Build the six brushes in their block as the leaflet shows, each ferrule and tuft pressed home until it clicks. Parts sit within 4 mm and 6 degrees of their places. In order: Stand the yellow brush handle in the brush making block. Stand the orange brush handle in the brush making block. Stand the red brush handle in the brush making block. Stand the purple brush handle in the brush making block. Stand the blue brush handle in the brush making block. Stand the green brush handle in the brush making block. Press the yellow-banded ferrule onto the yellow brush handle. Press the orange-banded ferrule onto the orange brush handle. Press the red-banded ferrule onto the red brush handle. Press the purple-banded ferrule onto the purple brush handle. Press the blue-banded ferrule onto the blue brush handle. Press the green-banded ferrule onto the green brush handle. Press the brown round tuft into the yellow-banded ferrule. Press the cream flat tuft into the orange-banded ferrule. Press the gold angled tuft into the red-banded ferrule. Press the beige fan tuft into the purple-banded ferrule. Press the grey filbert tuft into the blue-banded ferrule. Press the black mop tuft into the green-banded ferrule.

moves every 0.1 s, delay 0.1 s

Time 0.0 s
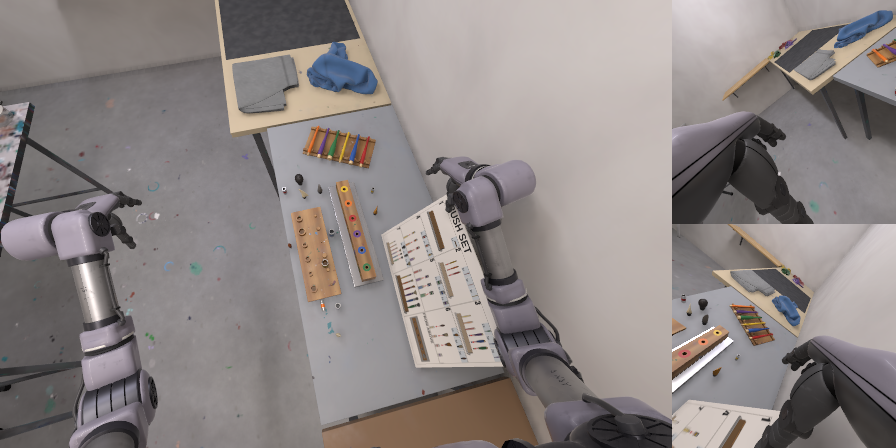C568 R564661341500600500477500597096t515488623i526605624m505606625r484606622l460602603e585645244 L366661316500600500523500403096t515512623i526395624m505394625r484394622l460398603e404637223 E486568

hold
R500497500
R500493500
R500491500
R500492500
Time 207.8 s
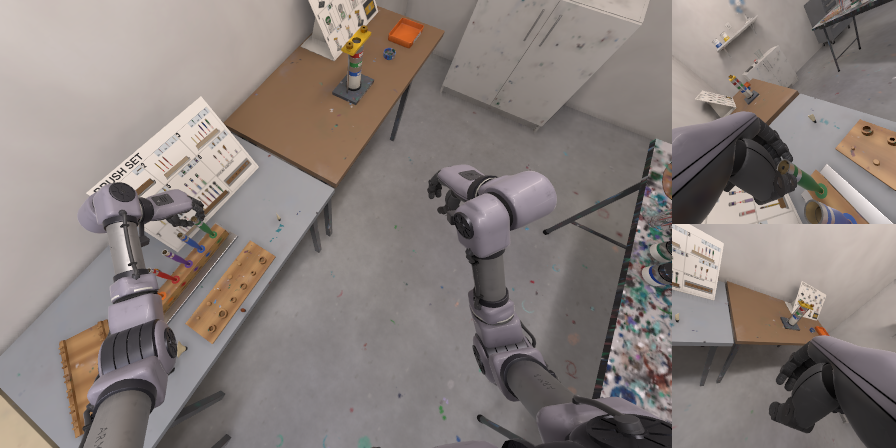C567 R560642321499600500479500598023t515527624i522566625m505566625r489540566l473538560e581648240 L399682331502600503426503433013t514468624i522439625m505441626r488457556l472460551e417629246 E486568

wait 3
Lt502489497i500506498m500506497
Lt500499500i500501500m500501500
Lt500501500i500499500m500499500
hold
Lt500500499i500499500m500499500
Lt500501500i500499500m500499500
Lt500504500i500495500m500495500
Lt500508500i501491500m500488499r500502504l500502504
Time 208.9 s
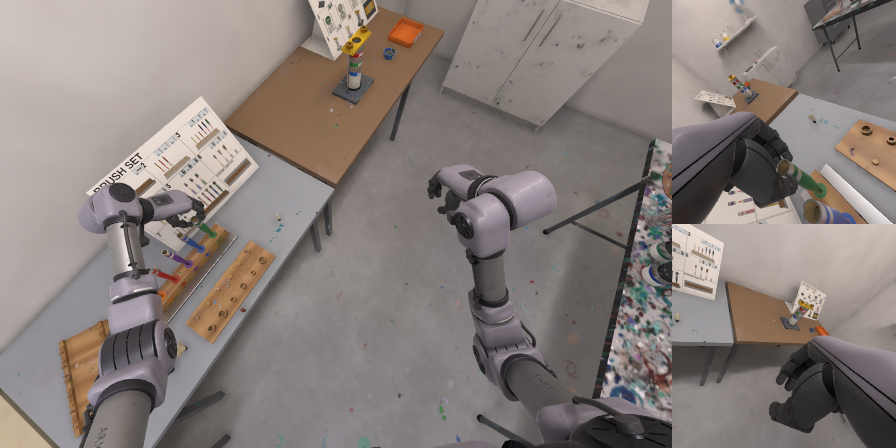C568 R560642321499600500479500598023t515527624i522566625m505566625r489540566l473538560e581648240 L399682330502600503426503433018t514471624i522437625m505438626r488457556l472460551e417629245 E486568

Lm500490499r500503506l500501504
Lt501504500i500496500m500494500r500502508l500501504
Lm500499500l500501505
Lr500500504
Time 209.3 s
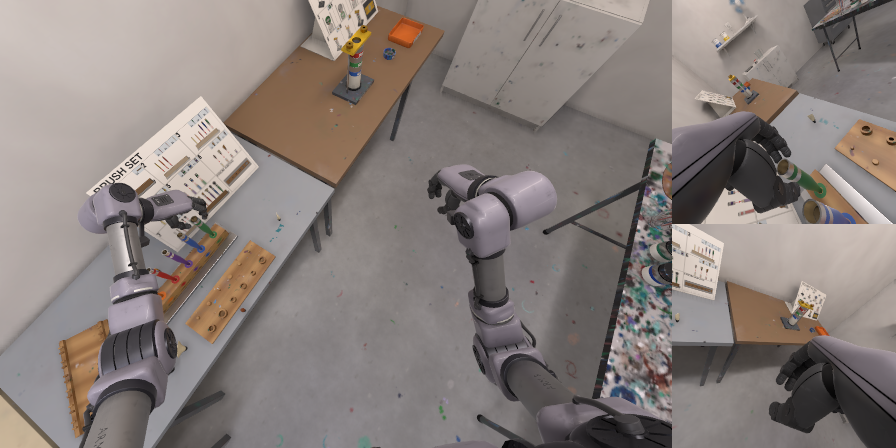C568 R560642321499600500479500598023t515527624i522566625m505566625r489540566l473538560e581648240 L399683330502600503426503433035t515478624i523428625m505428625r489460563l473461555e417629245 E486568

L500496500l500501503
L500488500l500500502
L501483499
L503484496500502500500
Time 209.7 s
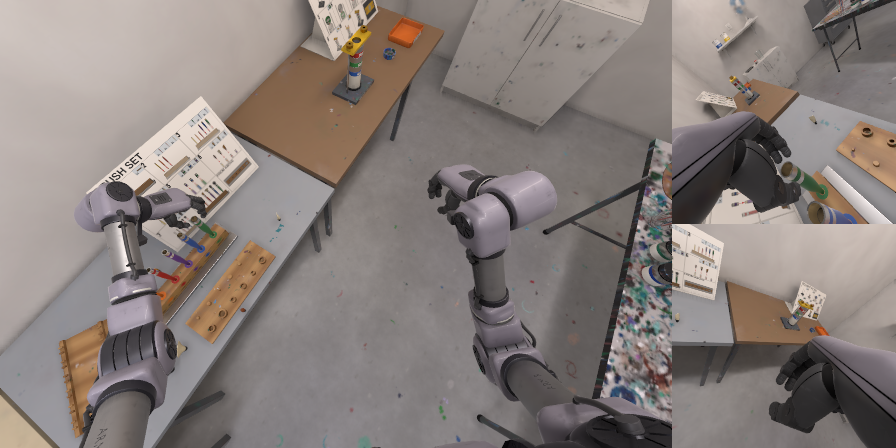C568 R560642321499600500479500598023t515527624i522566625m505566625r489540566l473538560e581648240 L399679330502600503426503433035t515478624i523429625m505428625r489460566l473462559e416629245 E486568

L508490489500506501500
L515499479501512501500
L520509470502516501500
L522516463502518501500
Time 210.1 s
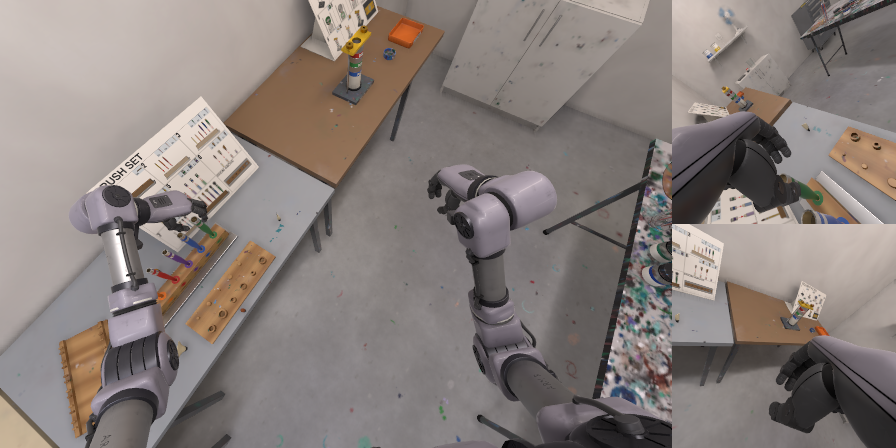C567 R560642321499600500479500598023t515527624i522566625m505566625r489540566l473538560e581648240 L404676324501600504418503443035t515478624i523429625m505428625r489460566l473462560e417632241 E486568

L523520459502517501500
L523522456502517501500
L522524455501516501500
L520524455501515501500
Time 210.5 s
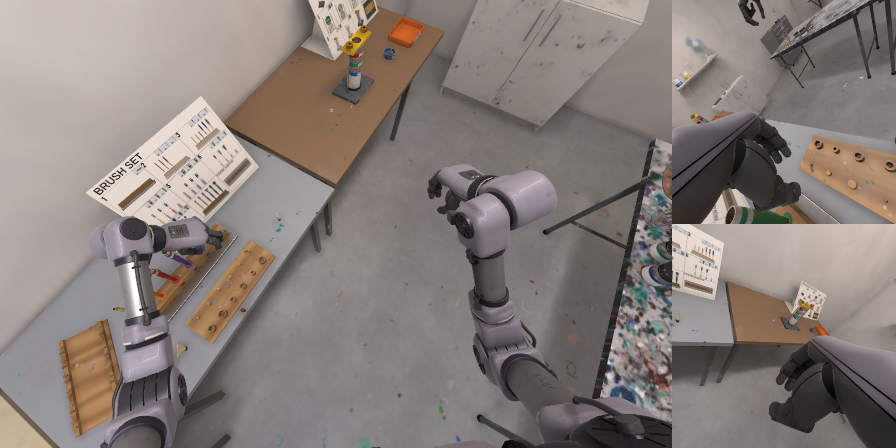C568 R560642321499600500479500598023t515527624i522566625m505566625r489540566l473538560e581648240 L413684307500600508407503464035t515478624i523429625m505428625r489460566l473462560e419641226 E486568

L520525456501514501500
L520525456501513501500
L520526457501513501500
L519526458501513501500
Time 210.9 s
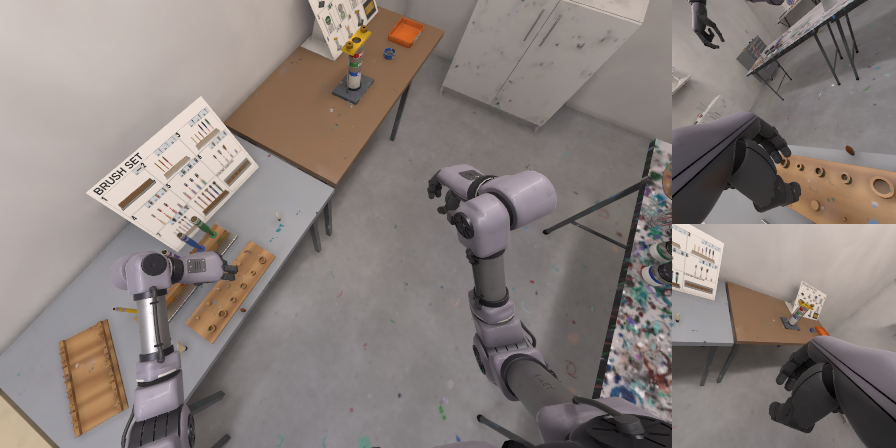C568 R560642321499600500479500598023t515527624i522566625m505566625r489540566l473538560e581648240 L421695288499600510401501484035t515478624i523429625m505428625r489460566l473462560e422648210 E486568

L517527461501512500500
L514526467501511500500
L510522476501509501500
L506518486501506501500
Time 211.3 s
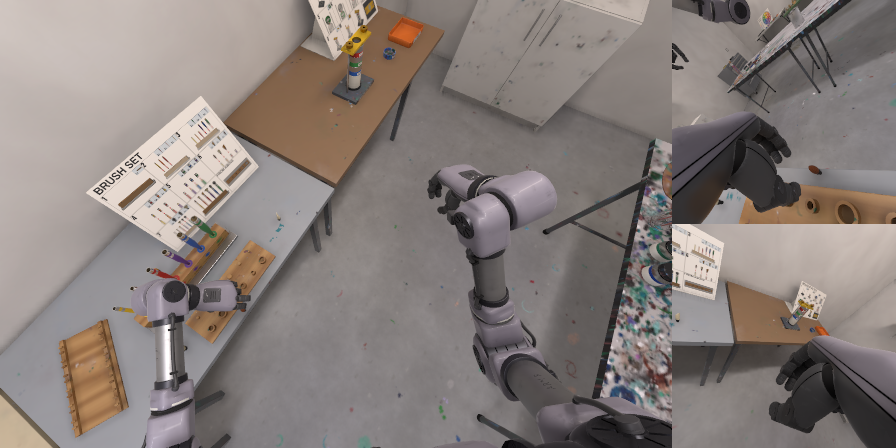C568 R559642322499600500476500597023t515527624i522566625m505566625r489540566l473538560e582649242 L427706270500599512400500498035t515478624i523429625m505428625r489460566l473462560e429651194 E486568

L503513494500504500500
L501507498500502500500
hold
hold
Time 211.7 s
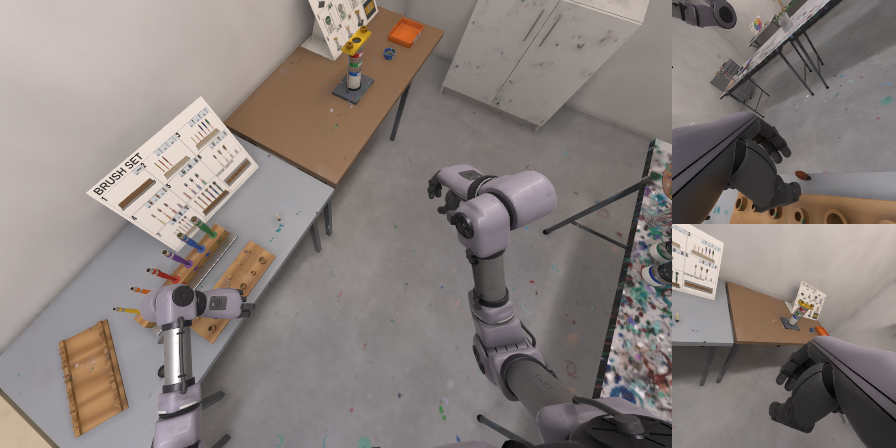C568 R560642321499600500479500598023t515527624i522566625m505566625r489540566l473538560e581648240 L428710271500599512400500505035t515478624i523429625m505428625r489460566l473462560e430651195 E486568

L499505500t500499500i500501500m500501500
L499511500t500496500i500505500m500505500
L499517500t500498500i500501500m500501500
L500518500t500492499i500504499m500504499r500500499l500500499
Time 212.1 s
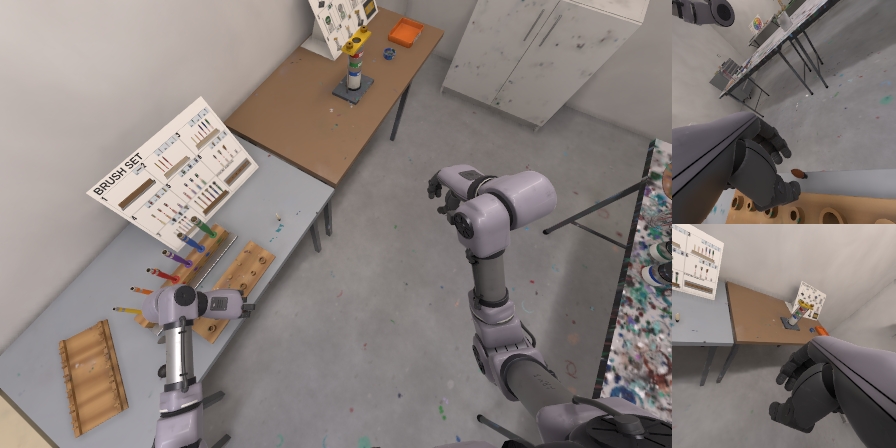C568 R560642321499600500479500598023t515527624i522566625m505566625r489540566l473538560e581648240 L428713270500599512400500505030t515476624i522431625m505431625r489460566l473462560e430651196 E486568

L500514500t500499500i500502500m500502500r500500501l500501500
L501510500t500498500i500502500m500502500r500499500
L500506500t501492498i500505499m500505499r500499498l500500498
Lt500499500i500501500m500501500r500499500l500499500
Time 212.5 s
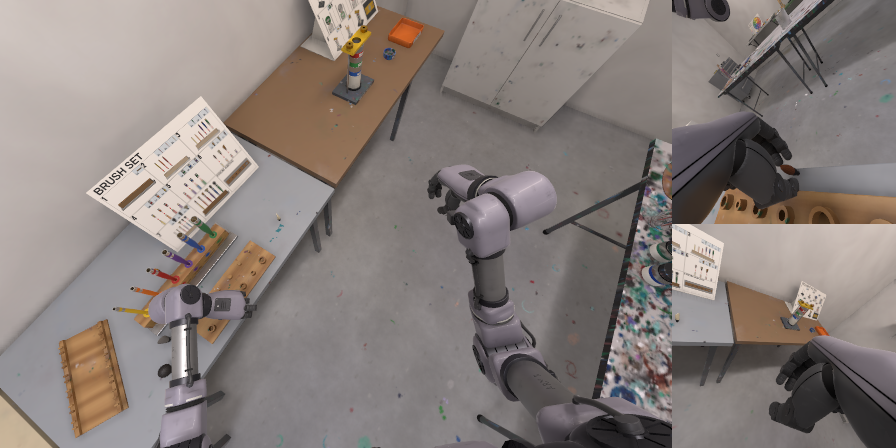C568 R560642321499600500479500598023t515527624i522566625m505566625r489540566l473538560e581648240 L428719271500599512400500505025t515473624i522433625m505433625r489460566l473463560e432652197 E486568

Lt499502501i500499501m500499501r500501501
Li500497501m500498501l500500501
Lt500501500i500501500m500501500
Lt500496500i500505500m500505500
Lt500494500i499505500m500505500
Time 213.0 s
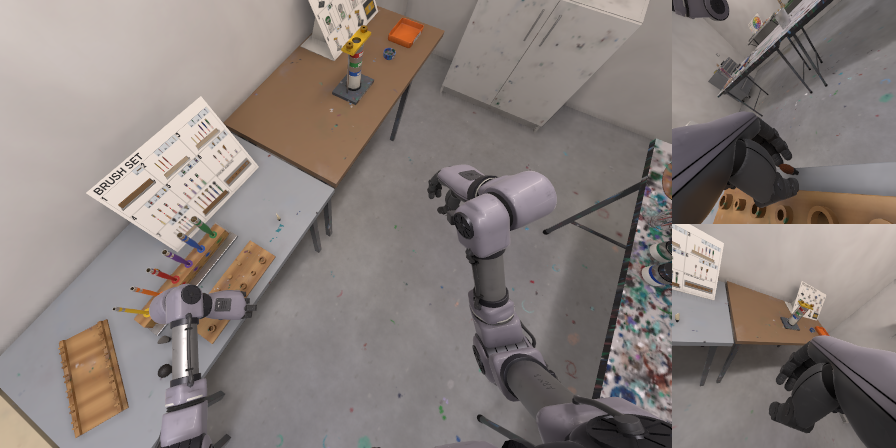C568 R560642321499600500479500598023t515527624i522566625m505566625r489540566l473538560e581648240 L428719271500599512400500505024t515473624i522434625m505434625r489460566l473462559e432652198 E486568

Li500505500m500505500
Lt500496500i499506500m500505500
Lt500495500i499506500m500505500
Li499506500m500505500
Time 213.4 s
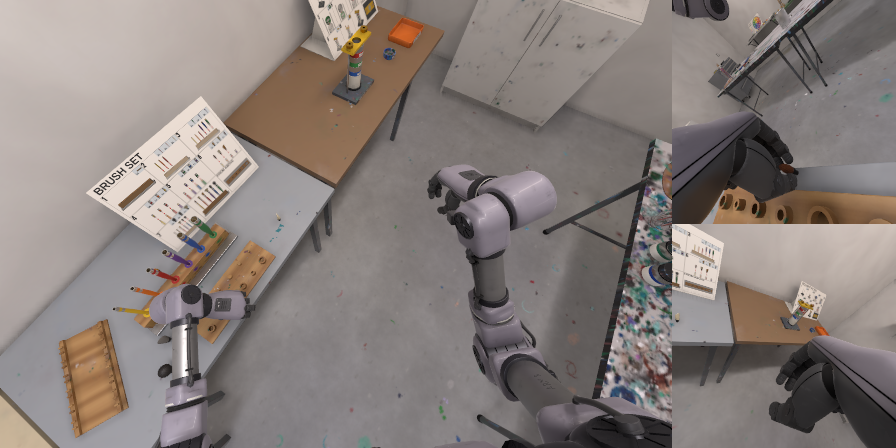C568 R560642321499600500479500598023t515527624i522566625m505566625r489540566l473538560e581648240 L428719270500599512400500505012t515467624i522440626m505440625r489460566l473462559e432652198 E486568

Lt500495500i499506500m500505500
L500499500t500498499i500502499m500501499
L500493499t501492497i500504498m500503498r500500499l500500499
L500486499t502486495i500506497m500505497r500500497l500500497
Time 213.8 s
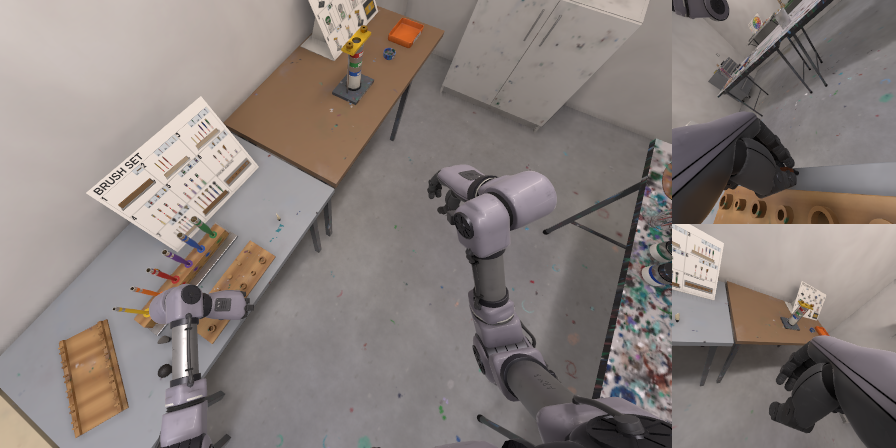C568 R560642321499600500479500598023t515527624i522566625m505566625r489540566l473538560e581648240 L428719271500599512400500505005t515465625i521445626m505444626r489460566l473462559e432652197 E486568

L500483500t502483494i499508497m500507497
L500485500t501485495r500500497
L501491500m500508496r500500497l500500498
L500497500r500500497l500500498
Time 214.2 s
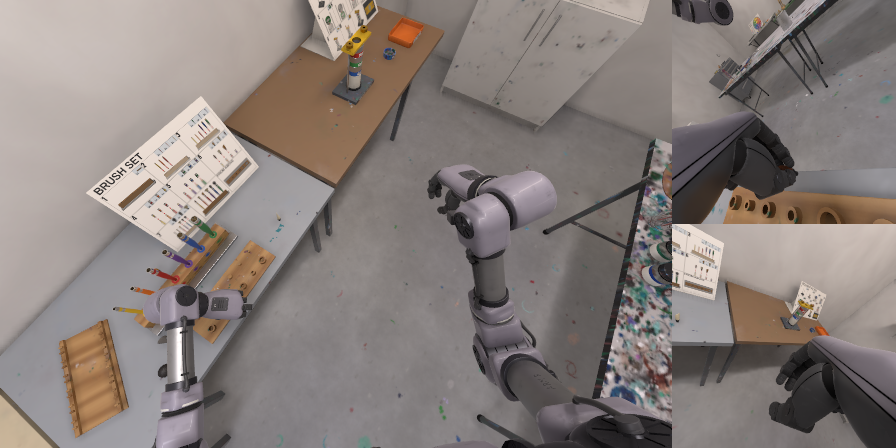C568 R560642321499600500479500598023t515527624i522566625m505566625r489540566l473538560e581648240 L428713270500599512400499505003t515462624i521445625m505444625r489460563l473462556e431651195 E486568

Lr500500497l500500498
Lr500500497l500499498
L499499500
L493493500r500499498l500499498
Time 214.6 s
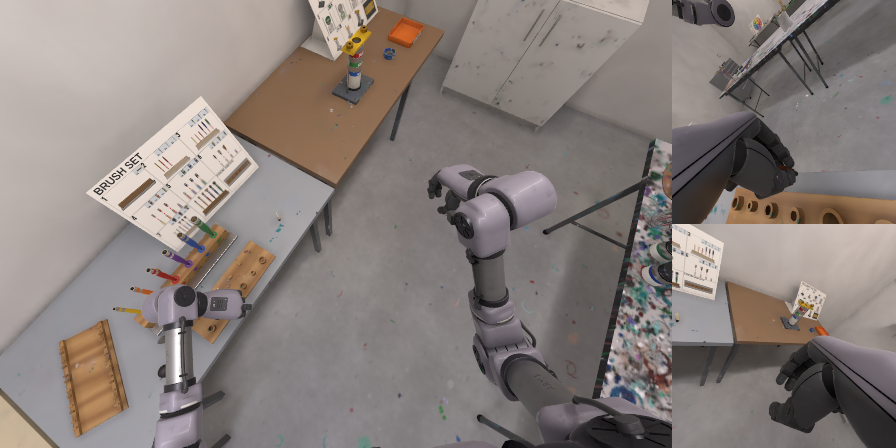C568 R560642321499600500479500598023t515527624i522566625m505566625r489540566l473538560e581648240 L428712270500599512400500505003t515462624i521445625m505444625r489460559l473462554e430651195 E486568

L485486501
L472478501
L462472501501500500500r500499499l500499499
L455468499
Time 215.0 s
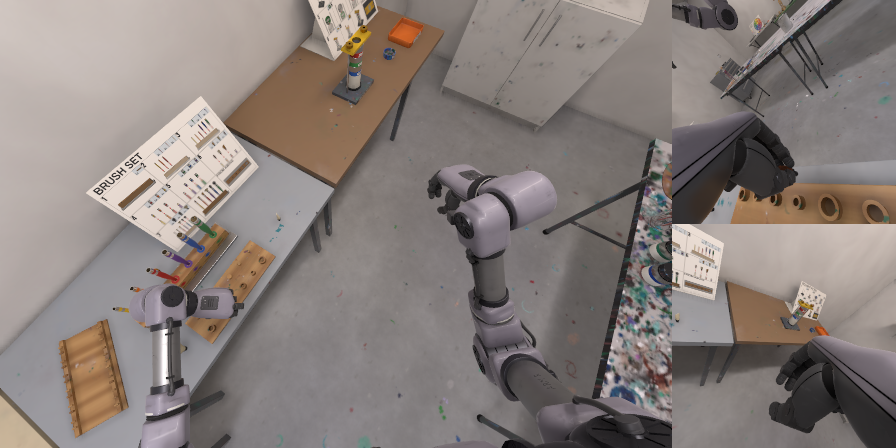C568 R560642321499600500479500598023t515527624i522566625m505566625r489540566l473538560e581648240 L422707271500599512400499505003t515462624i521445625m505444625r488459558l473461552e423649195 E486568

L452467498501500500500
L451467499r500499499l500499499
L453468499501500500500
L452468499
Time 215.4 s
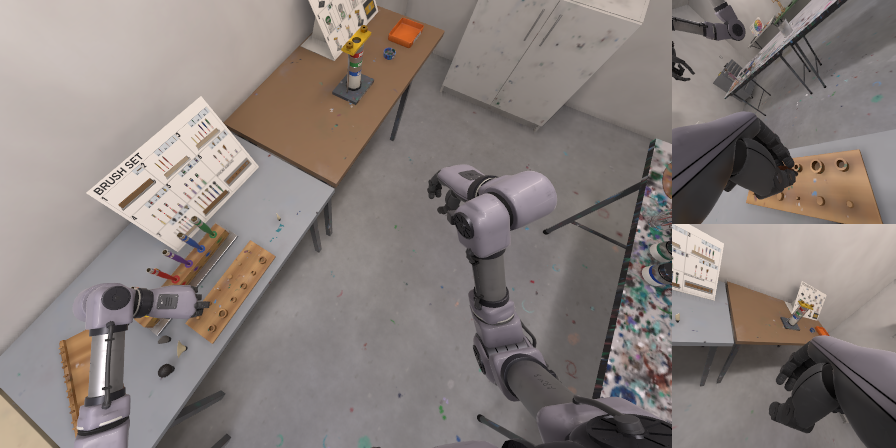C568 R559642322499600500476500597023t515527624i522566625m505566625r489540566l473538560e582649242 L402693267499599514400499502003t515462624i521446625m505444625r488458557l472460551e405639190 E486568

L451468498
L451469498501500500500
L450470497
L452473496
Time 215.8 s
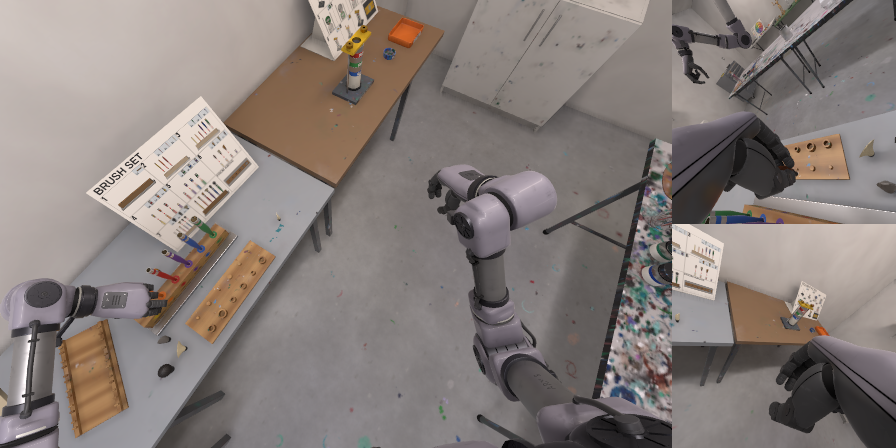C568 R560642321499600500479500598023t515527624i522566625m505566625r489540566l473538560e581648240 L382680271500599515400499505002t515462624i521446625m505444625r488458556l472460551e387626194 E486568

L455476497
L463484497
L473493497
L487503498
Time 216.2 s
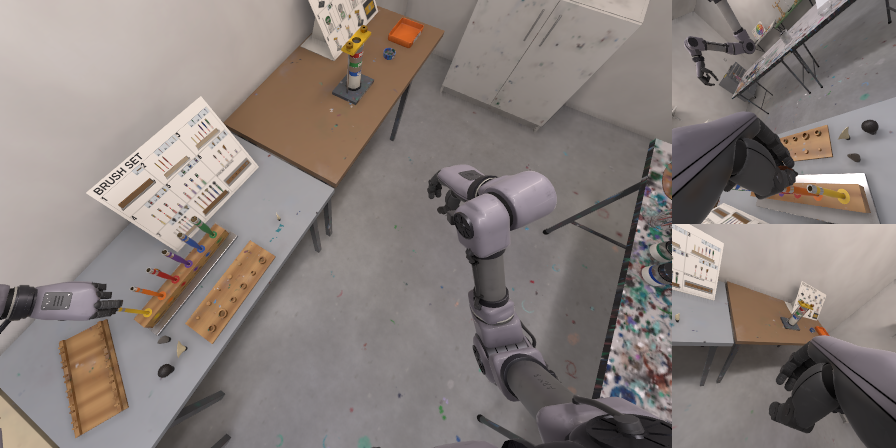C568 R560642321499600500479500598023t515527624i522566625m505566625r489540566l473538560e581648240 L363670270500599516400499505002t515462624i521446625m505444625r488458556l472460551e380617199 E486568

L495509499
L500508500
hold
L500500500500500501500
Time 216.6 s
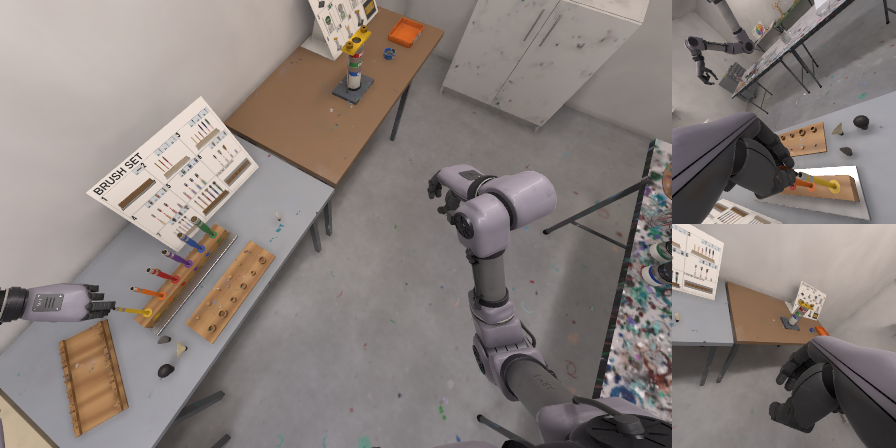C568 R560642321499600500479500598023t515527624i522566625m505566625r489540566l473538560e581648240 L360672269500599515400499505002t515462624i521446625m505444625r488458556l472460551e381617201 E486568

hold
hold
hold
L499501500499500500500
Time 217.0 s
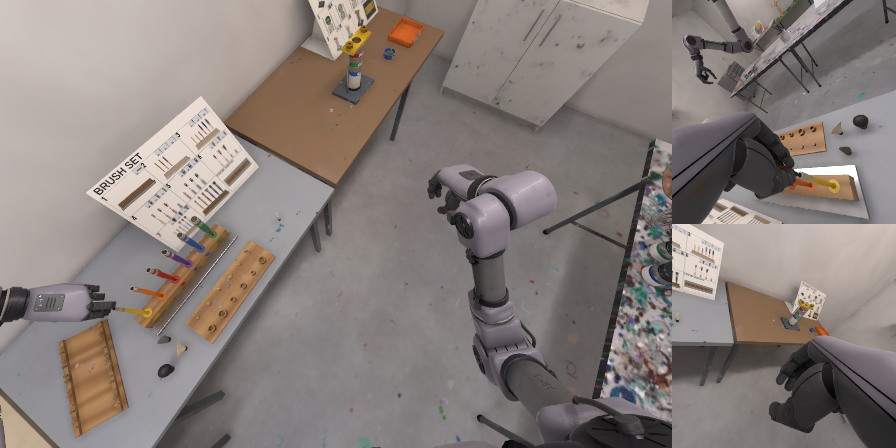C568 R560642321499600500479500598023t515527624i522566625m505566625r489540566l473538560e581648240 L360672269499599515400498505002t515462624i521446625m505444625r488458556l472460551e381617201 E486568

L499503500499500499500
L499504500499500499500
L500503499
L500503500
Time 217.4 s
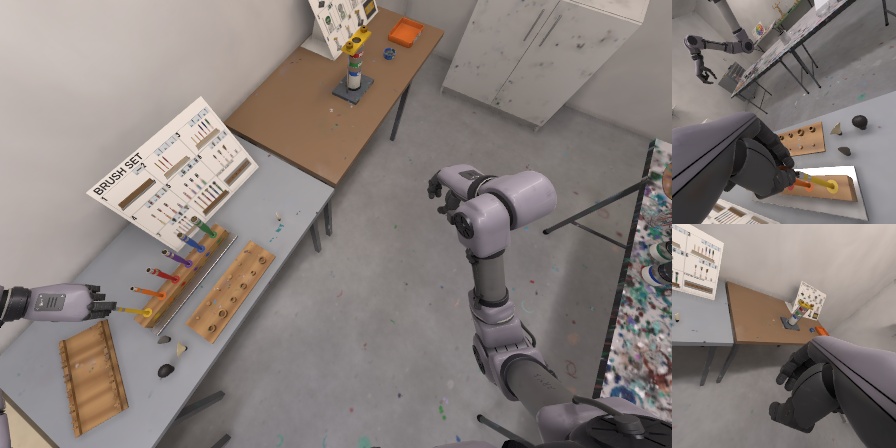C567 R560642321499600500479500598023t515527624i522566625m505566625r489540566l473538560e581648240 L359673269500599514400499505002t515462624i521446625m505444625r488458556l472460551e381618203 E486568

L500504500
L500505500
L500505500
L500505500
